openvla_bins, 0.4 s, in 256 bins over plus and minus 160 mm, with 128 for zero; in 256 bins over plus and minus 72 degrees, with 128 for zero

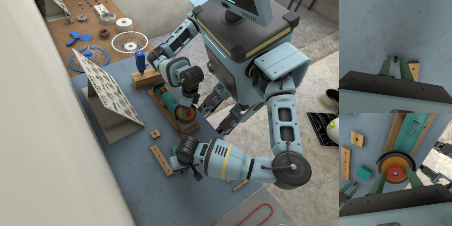R 80 -14 924, -2 60 80, 38 -74 56, 57. L 57 248 858, -3 60 80, -96 21 -19, 25. Base. Camera 861, 3 -59 -81

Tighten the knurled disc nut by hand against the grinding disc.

128 128 128 128 121 119 136 128 128 128 128 128 128 58 128 128 128
